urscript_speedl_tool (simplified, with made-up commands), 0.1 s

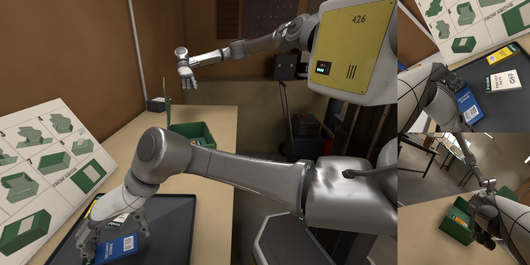R -50 240 947, 5 97 -24, 17 -24 -96, 0, tips 30 105 101, 29 155 105, 5 37 83, -10 34 77. L -186 375 281, -3 100 -1, 97 3 26, 94, tips 10 3 135, 25 -106 137, 7 -108 135, -11 -105 131. Camera 1263, -2 43 90, 100 4 0

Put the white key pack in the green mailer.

right: speedl(in_tool([-0.008, 0.000, 0.003, 0.00, 0.00, -0.01]), a=5)
right: rq_move(254)
right: set_thumb([0.000, 0.000, 0.000])
right: set_index([0.000, 0.000, 0.000])
right: set_middle([0.000, 0.000, 0.000])
right: set_ring([0.000, 0.000, 0.000])
left: speedl(in_tool([-0.002, -0.004, 0.001, 0.03, -0.01, 0.01]), a=5)
left: rq_move(34)
left: set_thumb([-0.001, -0.015, -0.001])
left: set_index([0.000, 0.000, 0.000])
left: set_middle([0.000, 0.017, -0.001])
left: set_ring([0.000, 0.015, 0.000])
